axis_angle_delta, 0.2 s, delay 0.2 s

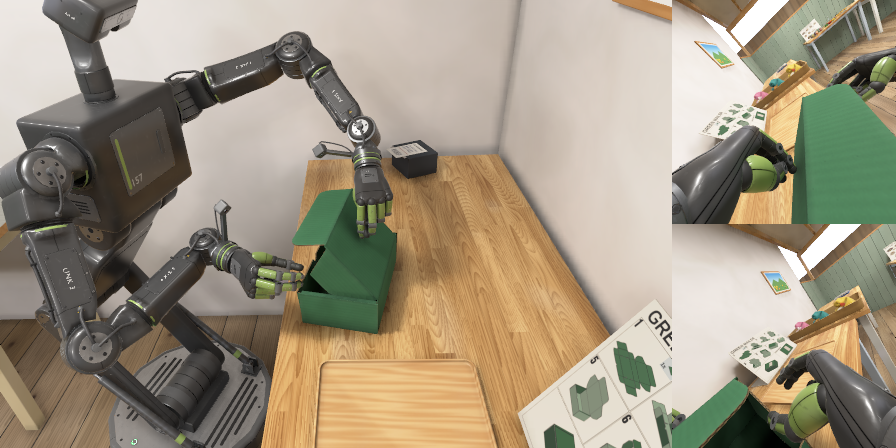R 480 -91 948, 92 33 -21, 37 -91 21, 38, tips 15 17 124, 24 70 126, 7 71 126, -10 41 61, -21 40 56. L 580 60 967, 11 -24 -97, -39 89 -26, 0, tips 16 -58 119, 24 -47 123, 5 -43 120, -10 -43 56, -22 -42 51. Base. Camera 827 -749 1543, -30 78 -55, 94 34 -5

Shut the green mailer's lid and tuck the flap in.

right position: -0.8 -2.4 2.0; rotation: -0.81 0.39 0.44 8.4; gripper: 4.6; thumb: 0.0 -0.2 0.1; index: 0.0 0.7 0.0; middle: 0.0 0.7 0.0; ring: 0.0 0.0 0.3; little: 0.1 0.0 0.1
left position: 0.0 0.0 0.0; thumb: 0.3 -1.8 -1.1; index: -0.5 1.2 -0.6; middle: 0.0 0.5 -0.2; ring: 0.0 0.0 0.0; little: 0.0 0.0 0.0
base: 0.0 0.0 0.0
